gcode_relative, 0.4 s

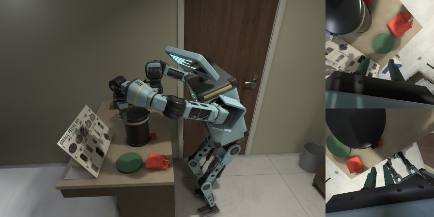R 405 32 1187, 0 0 -100, -45 -89 0, 20. L 608 203 1203, 1 0 -100, -30 95 0, 50. Base. Camera 489 1128 1773, -10 -86 -50, -99 14 -5

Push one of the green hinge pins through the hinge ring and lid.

M100 (base) 0.8 -23.1 12.9
